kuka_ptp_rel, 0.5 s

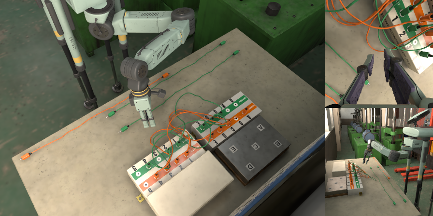R joints -48 99 74 118 -89 -92 53, 705 -92 120, 32 -2 -95, 79 -55 28, 21. Torso joints 620. Base. Camera 1114 -344 1009, -41 32 -86, 60 80 1

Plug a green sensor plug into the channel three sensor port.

PTP_REL {A1 2.82, A2 -0.94, A3 -0.69, A4 -1.00, A5 -7.92, A6 -0.81, A7 -20.04}
SET_torso({t1 -3.7})
